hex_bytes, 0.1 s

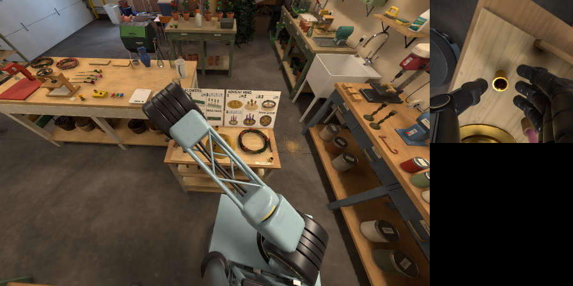R -226 899 577, 0 100 0, -35 0 94, 46, tips 0 -35 176, 30 33 178, 0 34 178, -30 34 178. Camera 965, 0 83 56, 100 0 0

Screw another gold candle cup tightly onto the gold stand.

8017FC837800800800B20800800800800800800800800800800800800
